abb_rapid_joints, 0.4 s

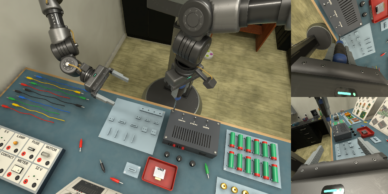R joints 80 39 -121 91 10 40 -114, 512 -86 167, -11 96 -25, 99 12 0, 110. L joints 112 18 -113 121 -66 10 71, 436 131 221, 0 0 -100, 87 -49 0, 29. Torso joints 781. Base. Camera 777 200 719, -45 -28 -85, -50 86 -2
T_ROB_R: MoveAbsJ [80.3,39.5,-120.8,91.3,9.6,40.3,-114.4], vmax, fine, tool0;
T_ROB_R: g_MoveTo 109.7;
T_ROB_L: MoveAbsJ [112.0,18.0,-112.8,120.9,-66.2,10.2,71.2], vmax, fine, tool0;
T_ROB_L: g_MoveTo 29.2;
Set_torso [780.7];
Set_base [0.0,0.0,0.0];

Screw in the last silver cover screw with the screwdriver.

T_ROB_L: MoveAbsJ [111.3,17.7,-113.0,120.9,-66.0,9.3,71.1], vmax, fine, tool0;
T_ROB_L: g_MoveTo 0.1;
